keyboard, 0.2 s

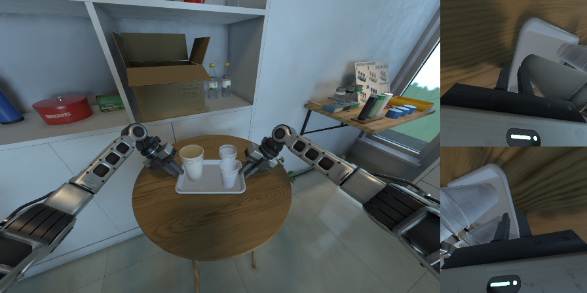R 94 417 412, -55 84 0, 84 55 0, 18. L -164 414 412, 54 84 0, 84 -54 1, 18. Base. Head 0 35. Camera 471, 0 57 82, 100 0 0

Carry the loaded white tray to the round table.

R> d2 r5 L> a3 r6
